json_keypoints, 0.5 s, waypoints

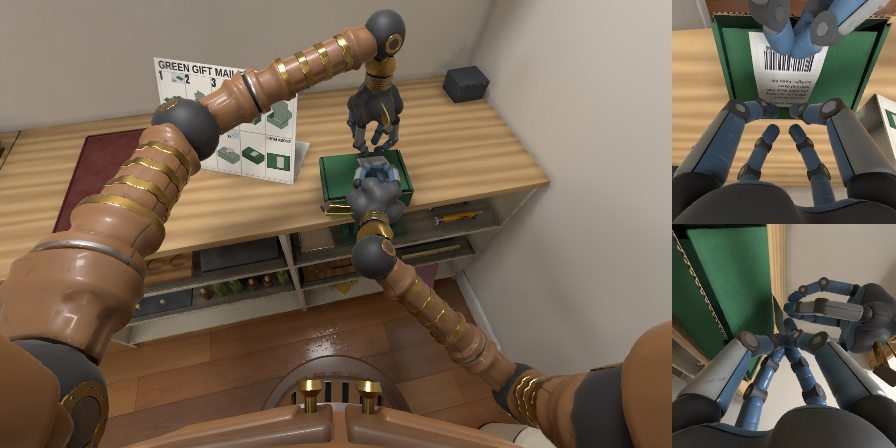R 619 -92 144, 96 -10 -24, 11 -67 73, 3, tips 0 -11 179, 11 0 178, 1 12 178, -10 1 179. L 727 -81 139, 1 0 -100, -82 57 -1, 29, tips 0 25 179, 24 0 179, -1 -24 178, -25 0 179. Base. Head 1 57. Camera 106 0 703, 54 1 -84, 2 -100 0
{"right": {"points": [503.7, -80.2, 173.2, 618.2, -84.6, 135.6, 620.8, -100.0, 152.4], "thumb": [0.0, -10.6, 178.6], "index": [11.3, 0.4, 178.2], "middle": [0.7, 11.9, 178.3], "ring": [-10.4, 0.6, 178.8]}, "left": {"points": [725.6, -81.1, 258.6, 707.1, -67.6, 138.3, 747.3, -95.4, 138.9], "thumb": [0.0, 24.6, 179.2], "index": [23.6, 0.0, 178.5], "middle": [-0.5, -23.8, 178.4], "ring": [-24.5, -0.1, 179.2]}, "base": [0.0, 0.0, 0.000], "head": [0.020, 0.999]}

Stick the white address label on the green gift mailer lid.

{"right": {"points": [520.9, -83.7, 184.2, 631.9, -86.3, 137.7, 635.9, -99.3, 152.3], "thumb": [0.0, -5.7, 175.5], "index": [4.3, 0.4, 174.2], "middle": [-0.3, 4.9, 174.3], "ring": [-2.4, -0.4, 173.8]}, "left": {"points": [717.6, -81.1, 268.5, 696.9, -67.3, 148.7, 736.2, -95.8, 148.4], "index": [23.7, 0.1, 178.6], "middle": [-0.4, -24.0, 178.4], "ring": [-24.4, 0.3, 179.1]}}
